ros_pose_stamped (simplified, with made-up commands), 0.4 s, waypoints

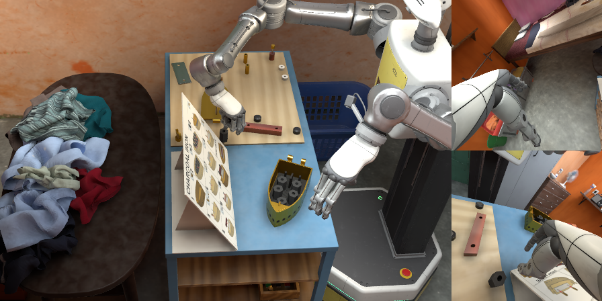R 618 0 106, 0 0 -100, -74 67 0, 18, tips 15 27 134, 16 75 135, 7 47 80, -11 43 71. L 460 603 467, 0 0 -100, -77 -64 0, 104, tips 9 10 133, 25 -112 135, 7 -113 135, -11 -113 131. Base. Camera 797 1433 1446, -8 -70 -71, -100 8 3
right_pose: {position: {x: 0.6184, y: -0.0003, z: 0.1062}, orientation: {x: -0.405, y: 0.914, z: 0.001, w: 0.001}}
right_gripper: {position: 0.0179}
right_thumb: {thumb_x: 0.0146, thumb_y: 0.0268, thumb_z: 0.1345}
right_index: {index_x: 0.0163, index_y: 0.0746, index_z: 0.1353}
right_middle: {middle_x: 0.0071, middle_y: 0.0472, middle_z: 0.0800}
right_ring: {ring_x: -0.0108, ring_y: 0.0434, ring_z: 0.0714}
left_pose: {position: {x: 0.4601, y: 0.6026, z: 0.4672}, orientation: {x: 0.905, y: -0.425, z: -0.001, w: 0.000}}
left_gripper: {position: 0.1037}
left_thumb: {thumb_x: 0.0088, thumb_y: 0.0099, thumb_z: 0.1331}
left_index: {index_x: 0.0249, index_y: -0.1125, index_z: 0.1348}
left_middle: {middle_x: 0.0065, middle_y: -0.1126, middle_z: 0.1353}
left_ring: {ring_x: -0.0113, ring_y: -0.1132, ring_z: 0.1313}
base: {forward: 0.0000, left: 0.0000, turn_left: 0.000}

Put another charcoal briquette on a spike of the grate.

right_pose: {position: {x: 0.6397, y: -0.0459, z: 0.0819}, orientation: {x: -0.389, y: 0.921, z: 0.000, w: 0.000}}
right_gripper: {position: 0.0174}
right_thumb: {thumb_x: 0.0148, thumb_y: 0.0264, thumb_z: 0.1342}
right_index: {index_x: 0.0161, index_y: 0.0749, index_z: 0.1352}
right_middle: {middle_x: 0.0070, middle_y: 0.0465, middle_z: 0.0796}
right_ring: {ring_x: -0.0107, ring_y: 0.0435, ring_z: 0.0715}
left_pose: {position: {x: 0.4601, y: 0.6027, z: 0.4668}, orientation: {x: 0.905, y: -0.425, z: -0.002, w: 0.000}}
base: {forward: 0.0000, left: -0.0001, turn_left: 0.000}
